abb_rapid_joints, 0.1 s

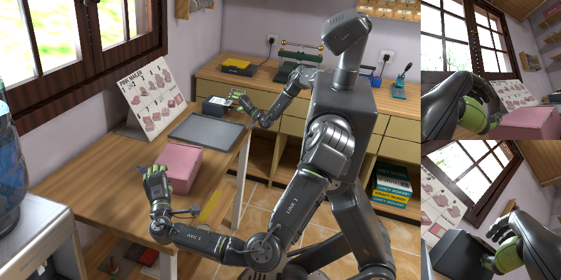R joints 53 69 -118 72 -66 -86 169, 485 -570 897, 92 -28 -27, 27 -3 96, 30, tips 15 25 124, 21 69 125, 4 70 125, -12 70 122, -28 72 109. L joints 22 45 -30 76 -18 56 92, 510 195 956, 22 -90 -37, -46 24 -86, 28, tips 15 -25 124, 21 -68 125, 4 -68 125, -13 -69 122, -28 -71 109. Torso joints 439. Base. Camera 141 1022 1644, 22 -83 -52, -96 -29 5
T_ROB_R: MoveAbsJ [53.3,69.0,-118.5,71.9,-66.0,-85.9,169.5], vmax, fine, tool0;
T_ROB_R: g_MoveTo 29.8;
T_ROB_R: Set_thumb [15.2,24.6,124.1];
T_ROB_R: Set_index [21.1,69.3,125.3];
T_ROB_R: Set_middle [4.2,69.6,125.1];
T_ROB_R: Set_ring [-12.5,69.5,121.9];
T_ROB_R: Set_little [-27.5,71.9,109.1];
T_ROB_L: MoveAbsJ [22.4,45.3,-30.1,76.4,-17.7,55.9,91.7], vmax, fine, tool0;
T_ROB_L: g_MoveTo 27.8;
T_ROB_L: Set_thumb [15.3,-25.3,124.0];
T_ROB_L: Set_index [21.2,-68.2,125.3];
T_ROB_L: Set_middle [3.9,-68.1,124.9];
T_ROB_L: Set_ring [-12.8,-68.9,121.6];
T_ROB_L: Set_little [-27.8,-70.7,109.3];
Set_torso [439.4];
Set_base [0.0,0.0,0.0];

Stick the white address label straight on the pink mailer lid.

T_ROB_R: g_MoveTo 23.8;
T_ROB_R: Set_thumb [15.2,28.6,124.1];
T_ROB_R: Set_index [21.1,64.3,125.3];
T_ROB_R: Set_middle [4.2,64.6,125.1];
T_ROB_R: Set_ring [-12.5,63.6,121.9];
T_ROB_R: Set_little [-27.5,66.9,109.1];
T_ROB_L: g_MoveTo 27.6;
T_ROB_L: Set_thumb [15.1,-25.3,124.0];
T_ROB_L: Set_index [21.2,-67.8,125.5];
T_ROB_L: Set_middle [3.9,-67.3,125.1];
T_ROB_L: Set_ring [-12.9,-69.0,121.6];
T_ROB_L: Set_little [-27.7,-70.4,108.9];
